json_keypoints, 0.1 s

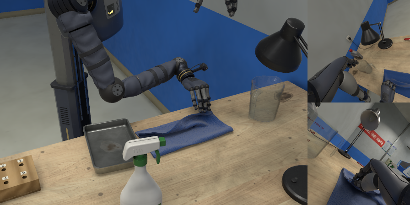R 540 -121 957, 42 -45 -79, 53 -59 61, 0, tips 15 37 125, 24 48 125, 4 50 126, -12 47 122, -28 49 110. L 530 -84 1311, 0 0 -100, -100 0 0, 96, tips 15 12 123, 21 -106 124, 4 -106 125, -13 -107 122, -28 -104 102. Camera 710 -1238 1640, -28 82 -51, 95 32 0
{"right": {"points": [489.3, -67.8, 1052.2, 534.5, -115.5, 951.3, 545.1, -127.2, 963.5], "thumb": [14.7, 37.2, 124.9], "index": [23.5, 47.7, 124.8], "middle": [3.7, 49.7, 125.8], "ring": [-12.3, 47.2, 121.9], "little": [-28.0, 49.1, 109.5]}, "left": {"points": [530.2, -84.4, 1431.4, 472.1, -84.4, 1311.5, 588.1, -84.3, 1311.4], "thumb": [15.0, 12.0, 123.1], "index": [21.1, -105.7, 124.2], "middle": [3.9, -106.2, 125.3], "ring": [-12.6, -106.9, 121.5], "little": [-28.2, -104.4, 102.2]}}

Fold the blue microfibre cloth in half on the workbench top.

{"right": {"points": [480.6, -37.8, 1033.8, 530.2, -86.0, 935.2, 541.2, -96.8, 948.0], "thumb": [17.2, 56.9, 117.8], "index": [20.3, 38.0, 121.3], "middle": [4.7, 44.2, 123.0], "ring": [-12.3, 47.4, 121.9], "little": [-27.9, 49.1, 109.5]}, "left": {"points": [530.2, -84.1, 1431.5, 472.2, -84.1, 1311.5, 588.2, -84.1, 1311.5]}}
